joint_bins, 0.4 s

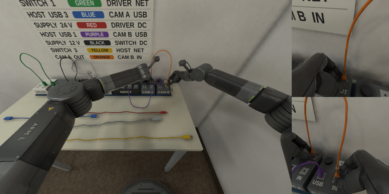R joints 96 41 -89 77 84 -38 52, 689 -150 78, 6 57 -82, 100 -6 3, 0, tips 16 37 124, 16 57 126, 7 45 63, -11 43 56, -22 42 51. L joints 97 7 -92 59 44 -56 114, 746 -32 73, 35 -49 -80, -83 -56 -3, 0, tips 17 -37 124, 16 -56 125, 7 -45 63, -10 -43 56, -22 -42 51. Torso joints 181. Base. Head 0 35. Camera 161 0 466, 71 0 -70, 0 -100 0

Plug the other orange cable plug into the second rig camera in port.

129 128 129 128 129 126 127 0 126 113 135 125 142 136 128 128 128 128 128 128 128 128 128 131 128 126 129 131 127 128 0 127 142 134 125 115 135 128 128 127 128 128 128 128 128 128 128 128 128 128 128 128
